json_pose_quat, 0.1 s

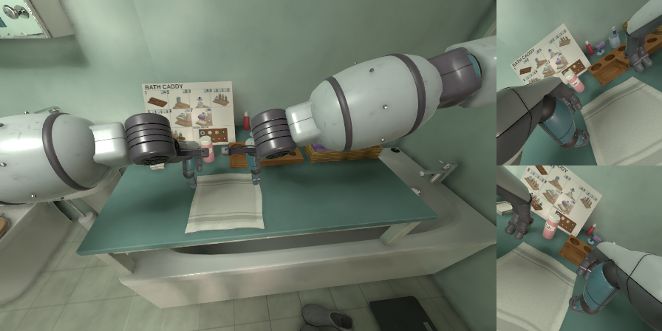R 669 -72 117, 4 0 -100, 100 -3 4, 52, tips 21 22 153, 30 94 154, 6 95 154. L 675 126 115, 3 0 -100, -100 4 -3, 52, tips 21 -22 154, 30 -94 155, 6 -94 154. Base. Head -6 41. Camera 239 -8 527, 75 -7 -66, -10 -100 0
{"right": {"position": [0.669, -0.072, 0.117], "rotation": [0.014, 0.719, 0.695, 0.014], "gripper": 0.052, "thumb": [0.021, 0.022, 0.153], "index": [0.030, 0.094, 0.154], "middle": [0.006, 0.095, 0.154]}, "left": {"position": [0.675, 0.126, 0.115], "rotation": [0.011, -0.694, 0.720, -0.013], "gripper": 0.052, "thumb": [0.021, -0.022, 0.154], "index": [0.030, -0.094, 0.155], "middle": [0.006, -0.094, 0.154]}, "base": [0.000, 0.000, 0.000], "head": [-0.099, 0.722]}

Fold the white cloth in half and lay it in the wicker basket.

{"right": {"position": [0.659, -0.069, 0.091], "rotation": [0.007, 0.719, 0.695, 0.008], "middle": [0.006, 0.094, 0.154]}, "left": {"position": [0.666, 0.127, 0.087], "rotation": [0.008, -0.694, 0.720, -0.010], "gripper": 0.051, "thumb": [0.021, -0.023, 0.153], "index": [0.030, -0.093, 0.155]}}
